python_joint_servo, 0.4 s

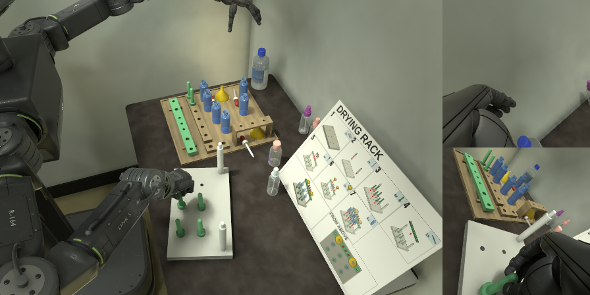R joints 93 84 -110 138 61 -41 24, 396 -221 98, 6 2 -100, 77 64 5, 4, tips 12 30 104, 20 48 106, 5 45 106, -9 36 47, -19 35 43. L joints 94 42 -79 63 87 -55 19, 712 258 281, 14 -28 -95, -98 8 -17, 81, tips 13 10 103, 18 -89 104, 3 -90 105, -11 -90 102, -24 -88 86. Torso joints 638. Base. Camera 383 -762 875, 15 65 -75, 97 -24 -1
right.servo_j([1.622, 1.461, -1.914, 2.402, 1.064, -0.714, 0.413])
right.gripper.move(0.004)
right.move_thumb(0.012, 0.030, 0.104)
right.move_index(0.020, 0.048, 0.106)
right.move_middle(0.005, 0.045, 0.106)
right.move_ring(-0.009, 0.036, 0.047)
right.move_little(-0.019, 0.035, 0.043)
left.servo_j([1.643, 0.741, -1.379, 1.092, 1.520, -0.955, 0.334])
left.gripper.move(0.081)
left.move_thumb(0.013, 0.010, 0.103)
left.move_index(0.018, -0.089, 0.104)
left.move_middle(0.003, -0.090, 0.105)
left.move_ring(-0.011, -0.090, 0.102)
left.move_little(-0.024, -0.088, 0.086)
torso.move(0.638)
base.move(0.000, 0.000, 0.000)

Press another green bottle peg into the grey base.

right.servo_j([1.611, 1.460, -1.920, 2.397, 1.049, -0.703, 0.416])
right.gripper.move(0.000)
right.move_thumb(0.014, 0.038, 0.102)
right.move_index(0.019, 0.042, 0.103)
right.move_middle(0.005, 0.044, 0.105)
right.move_ring(-0.008, 0.035, 0.047)
left.servo_j([1.643, 0.740, -1.379, 1.090, 1.520, -0.955, 0.333])
